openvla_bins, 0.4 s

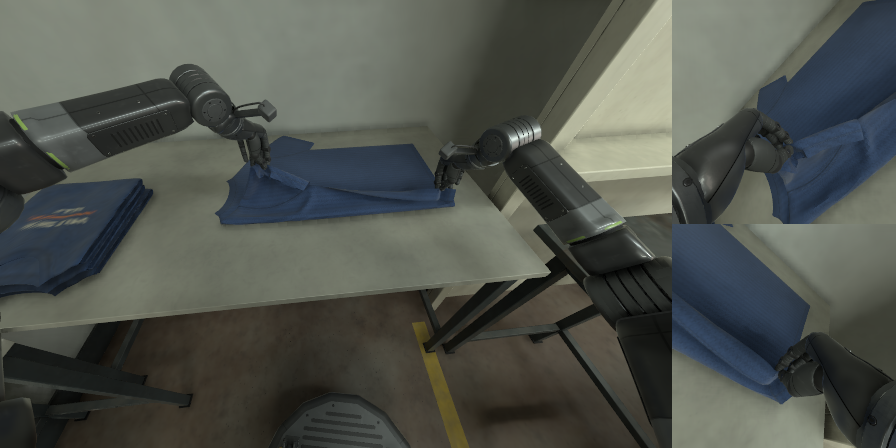R 299 -102 632, 1 67 74, -11 -73 67, 0, tips 13 49 121, 22 56 126, 2 55 125, -12 49 122, -28 52 109. L -191 -153 582, 1 68 73, -13 73 -67, 0, tips 19 -47 122, 23 -59 127, 6 -51 124, -12 -49 122, -28 -51 109. Base. Head 5 38. Camera 460, -1 -67 -74

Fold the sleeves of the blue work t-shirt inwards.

127 126 140 128 128 128 0 128 128 128 128 128 128 128 128 128 128 128 128 128 128 128 126 123 163 129 141 144 0 128 128 128 128 128 128 128 128 128 128 128 128 128 128 128 128 128 128 128 128
